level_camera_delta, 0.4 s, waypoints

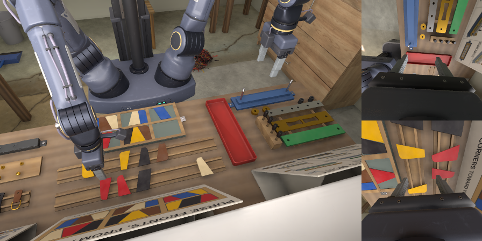R -233 633 339, 0 100 1, 26 1 -97, 75. L 292 442 603, 0 100 0, 26 0 -97, 75. Camera 674, 2 77 64, 100 -2 0

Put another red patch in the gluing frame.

R512505446500499500500 L500500500500500500500
